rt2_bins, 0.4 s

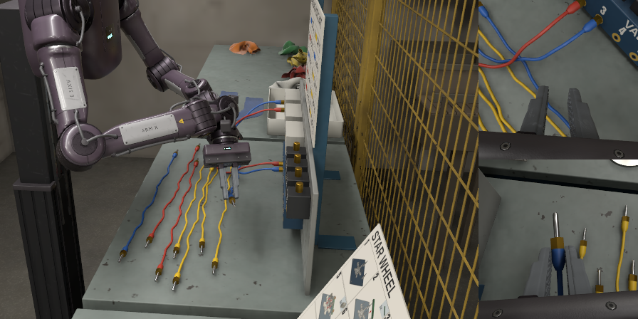R 472 -280 167, 16 -61 -77, -97 -23 -1, 14. L 465 31 133, 38 39 -84, 71 -70 0, 20. Base. Camera 545 -1401 771, -4 91 -42, 100 6 2

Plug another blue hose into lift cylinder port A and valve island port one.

0 128 70 169 114 125 159 255 125 124 106 128 127 188 209 128 128 128
